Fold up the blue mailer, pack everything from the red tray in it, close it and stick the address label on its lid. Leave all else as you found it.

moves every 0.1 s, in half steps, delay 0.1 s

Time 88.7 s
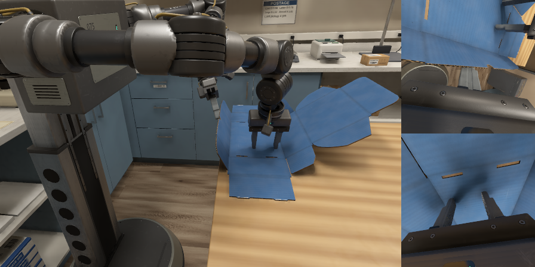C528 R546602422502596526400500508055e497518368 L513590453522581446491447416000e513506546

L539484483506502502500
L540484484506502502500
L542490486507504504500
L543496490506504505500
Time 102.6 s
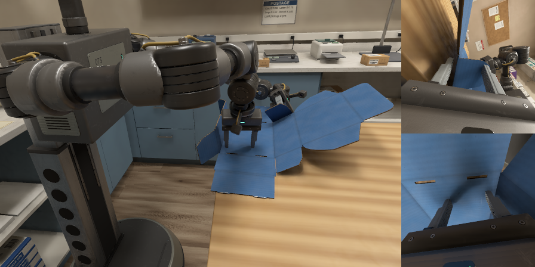C528 R527602425502597526400500507070e494526355 L571590458481500402448415510060e512566537

L499504480500504500500
L504506490500504500476
L507510495
L507512495500500500490
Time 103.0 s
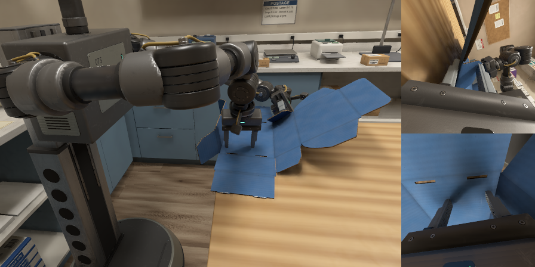C528 R527602425502597526400500507070e494526355 L571591454479500402448415511036e513567533

L507516498500500500489
L507514498502500501490
L507514498502500501490
L507510498
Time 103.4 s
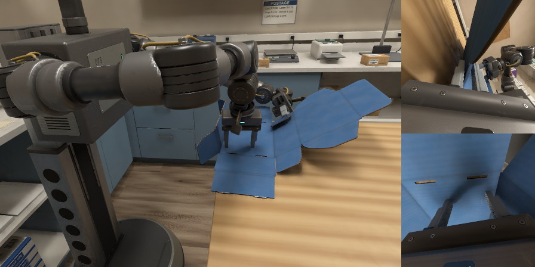C528 R527602425502596526400500507070e494526355 L572593454479500402448415511015e513569529

L505508497
hold
hold
hold
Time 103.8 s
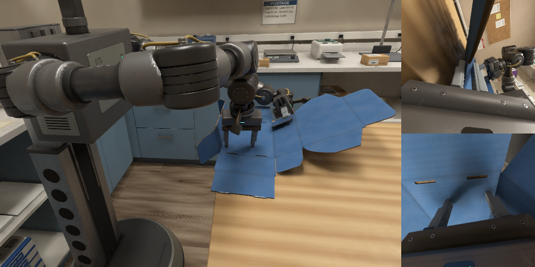C528 R527602425502597526400500507070e494526355 L573594454479500402448415511015e513569526

L501502498501500498495
L504502498
L504502498500500500495
L503502500500500500497
hold
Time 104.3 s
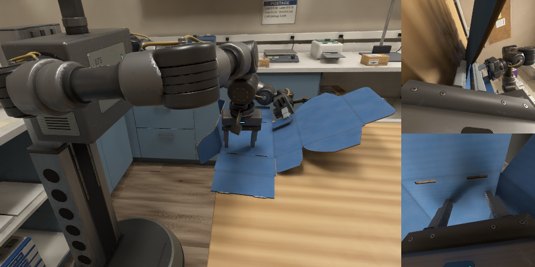C528 R527602425502597526400500507070e494526355 L573595454479500402448415511010e513570525

hold
hold
hold
L503504500500498500497
hold
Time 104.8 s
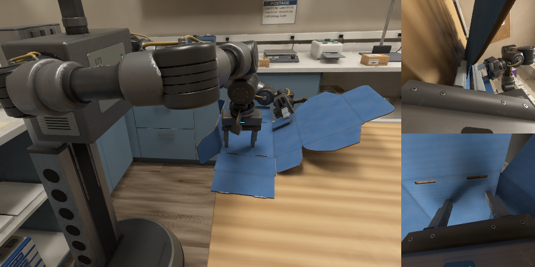C528 R527602425502596526400500507070e494526355 L573594454478500402448415512008e513570524

hold
R497496500500500500480
R498484499500500500476 L503504500503498497500
R501478490503502500500 L503502500501498493500
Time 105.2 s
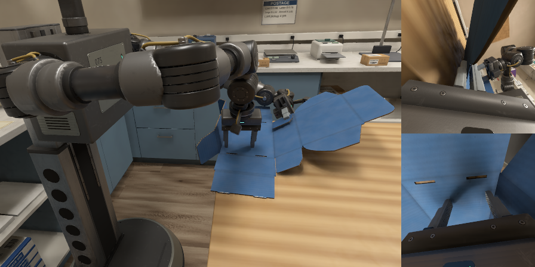C528 R526601425502597526400500507069e494526355 L573594454478499402449415512008e513570524

R503480479506504500476 L500498500499498486500
R500482463508508499500 L497496500497498479500
R499480452513510498492 L493494502497498473500
R501478448514512499500 L489492501496498468500
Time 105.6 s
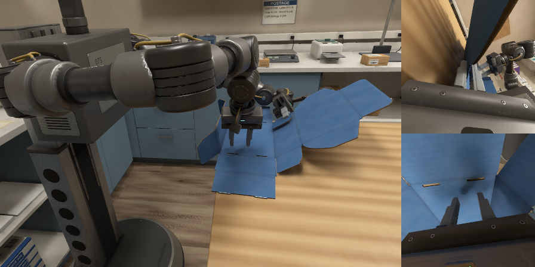C528 R526597420503595530401500511032e492525350 L572593454478499402441420514008e513570526

R501480448514512499492 L486492501495500466500
R499480449514510499500 L483492501495502466500
R495478448514510496495 L482494500496502468500
R492478448514510496500 L477494499495504469500
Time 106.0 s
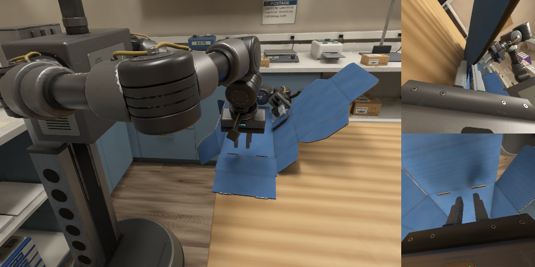C528 R526593410507592538402500518017e486526336 L570591454478499402426435517008e513569531

R489476448515508497496 L474496499495504469500
R485478450515506497500 L474496499495504469500
R481478452517504496497 L474498499495506469500
R478480452517504496500 L474498499493506468500
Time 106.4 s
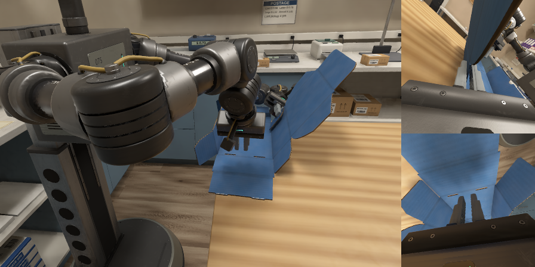C528 R524589400512588547403500524010e477528323 L565589454476499403415452521008e512567536

R477480451517504496500 L474498499493506468500
R477482451517504496500 L474500499493504468500
R478482449517504496490 L473500500494504471500
R479482450517504496500e434508451 L470500501494506471500
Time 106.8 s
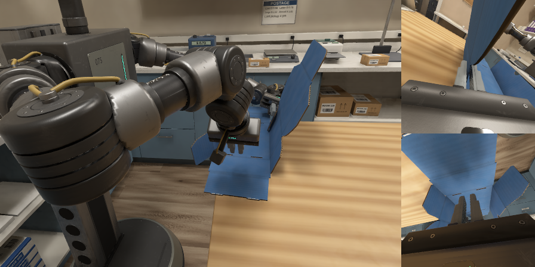C528 R519585391516581556404500526003e465531311 L561588454474500403407472525008e512565539

R479482450514506496500 L470500501494506471500
R480484459513504498500 L476502500493504475500
R484488470510502498500 L482502500494504482500
R492494485 L489502501
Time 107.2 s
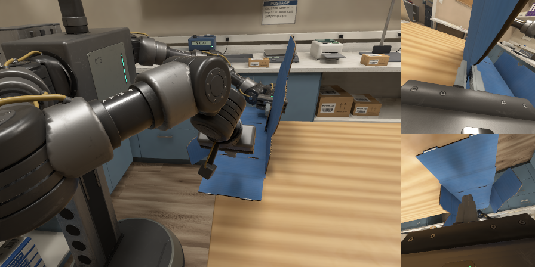C528 R516581382519575563404500529000e453533302 L556588454472500404405490528008e512562541

L494502500498502496500
hold
R500500500
hold
R507502498503500500500
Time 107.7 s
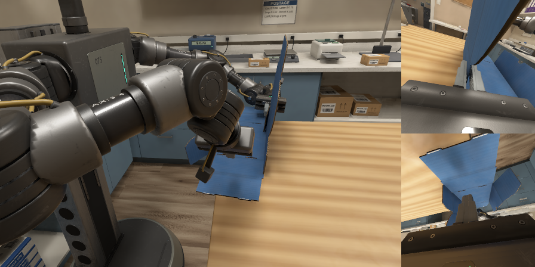C528 R515581381519575564404500529000e450533301 L555588454471500404405493529008e512562541

R521506497504500498500
R541514499507500498500
R559518499511498496500
R571522498514498496500
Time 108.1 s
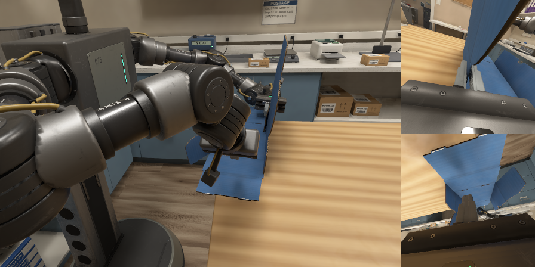C528 R519582380520573566404500529000e451535301 L555588454471500404405493529008e512562541

R575520496514498496500
R574522498512498495500
R572522502512498495500
R565526514511498496500
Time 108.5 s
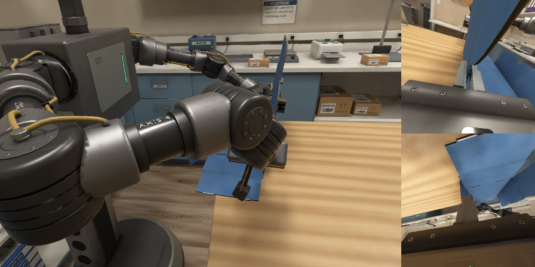C528 R533586380520566572404500527000e459539306 L555588454471500404405493529008e512562542

R554528536
R539526550
R523520549
R507510535501502498500
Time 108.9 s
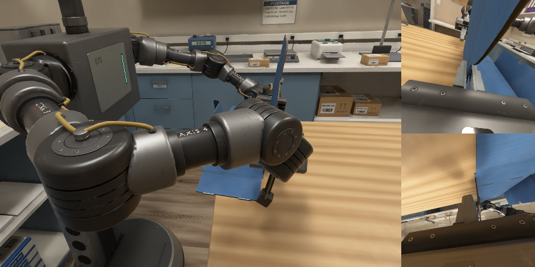C528 R543591385520562576403499526000e468543314 L555588454471500404405493529008e512562542

R491504519e494504495
R475498510
R461496508500504500500
R454494513500508500500
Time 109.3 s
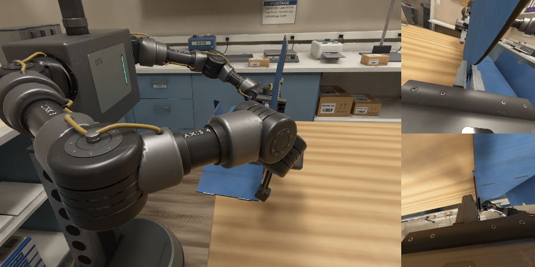C528 R543593390521561576404500527000e468544314 L555588454471500404405493529008e512562542

R455496519497510500500
R458496527496512502500
R463496534495514503500
R469498539495518503500
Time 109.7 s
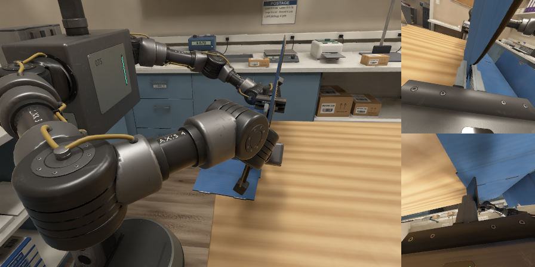C528 R534592393526563573406500533000e462546309 L555588454470499405405493530008e512563542

R477498541495522503500
R485500545493526505500
R491500547493530505500
R496498547492532506500
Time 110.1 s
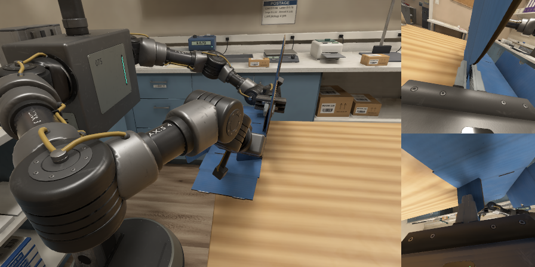C528 R529591401535566566411500547000e463546310 L555588454470499405405493530008e512563541

R502498544492532506500
R510498543492532506500e553472549
R517498541492532506500
R523498538492534506500
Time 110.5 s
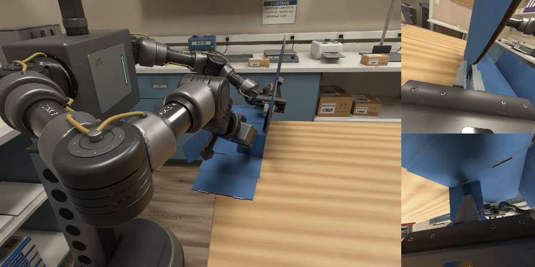C528 R529591410545571554424499565000e471543317 L555588454470499405405493530008e512563541

R527500536493534505500
R532502533495532506500
R537502527496530505500
R537504519497526503500
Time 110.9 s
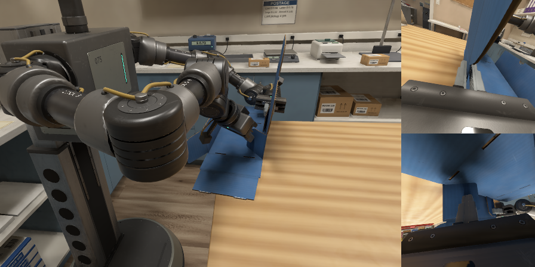C528 R534591417553575540440500580000e482538330 L555588454470499405405493530008e512562541

R531502513499518502500
R520502507499510502500
R511502502500504500500
hold
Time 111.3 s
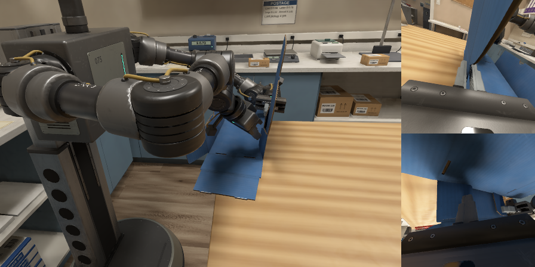C528 R540591420556577531451500587000e488536339 L555588454471499404405493529008e512562541

hold
R500500500
hold
R494500498500498500500
R484500494500494500500
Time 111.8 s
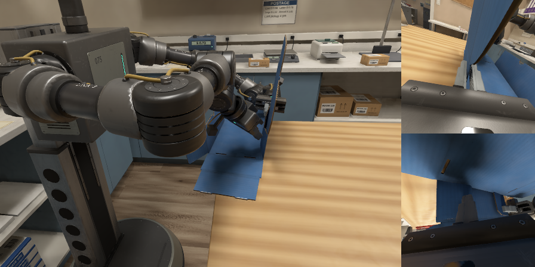C528 R540591420557576531452500588000e488536339 L555588454471499404405493529008e512562541

R472498486500486500500
R463496478501476498500
R463496473504470495500
R467498468505466494500
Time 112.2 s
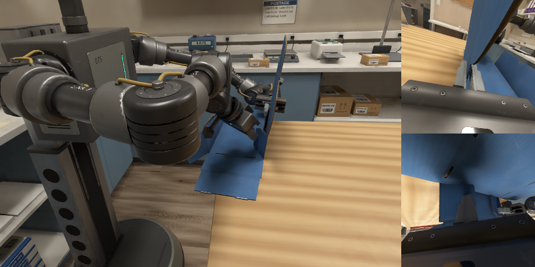C528 R536591418554576536444500583000e484537333 L555588454471499404405493529008e512562541

R471500464507464492500e440524426
R474500459508464494500
R480500456503464497500
R487500454496466502500
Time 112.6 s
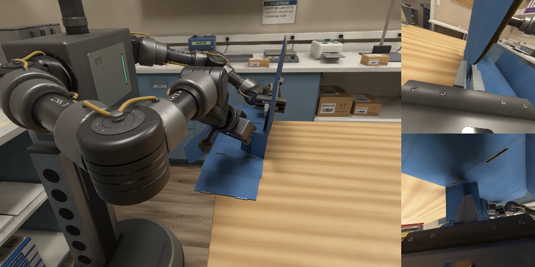C528 R530591411547572551427500568000e474542319 L555588454471499404405493529008e512563542

R494500458492470506500
R498500466491476508500
R500500476493484505500
R499500489497492503500
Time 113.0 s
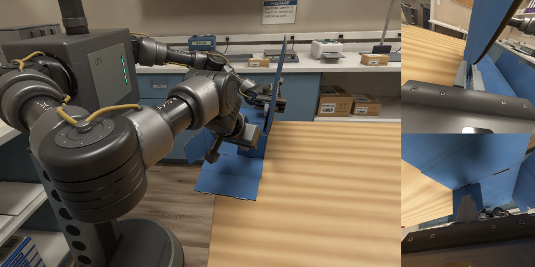C528 R528591403534575556414500552000e469540314 L555588454471499404405493529008e512563542

hold
hold
hold
R487490499497496500500
R472478499494490500500
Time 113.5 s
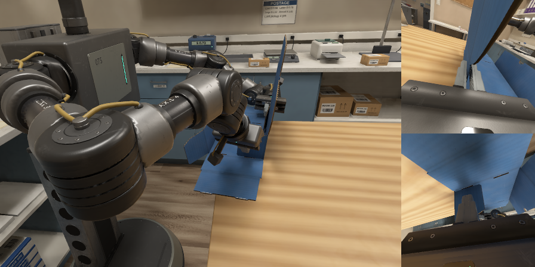C528 R528591402531576557413500549000e468540314 L555588454471499404405493529008e512563542

R453462499490480502500
R439452500487474502514
R431448503487472502507
R427450508486470504500
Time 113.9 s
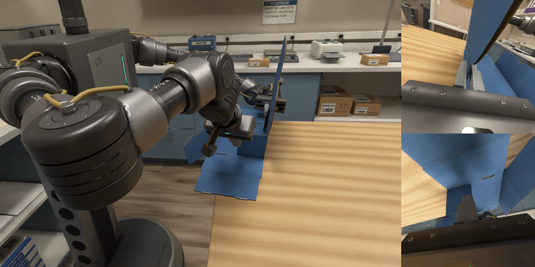C528 R520585401524580555408502539000e467534313 L555588454471499404405493529008e512563542

R426464518486468504500e507448514
R427480529485466505504
R426492534485466505500
R424494532485466505505
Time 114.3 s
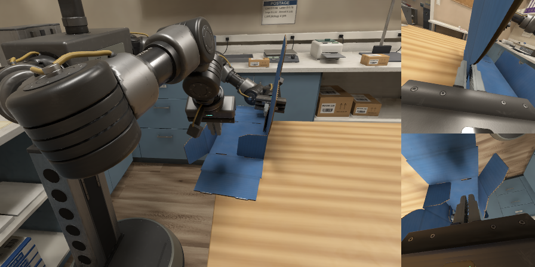C528 R506577404512585551402503519004e468524315 L555588454471499404405493529008e512563541

R426494531486468504500
R426498531486470504500
R425510528492480503500
R429526523
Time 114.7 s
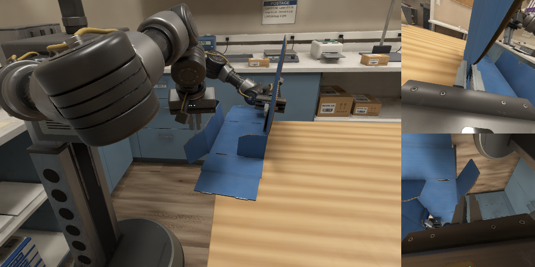C528 R491576410500590544400501497008e473519321 L555588454471499404405493529008e512563541

R451552513e509526508
R479568506
R494568500
R499552502
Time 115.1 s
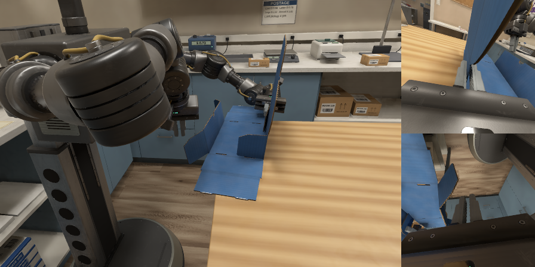C528 R481585413497591542400500494008e476523323 L555588454471499404405493529008e512563541

R500528500
hold
R500502500
hold
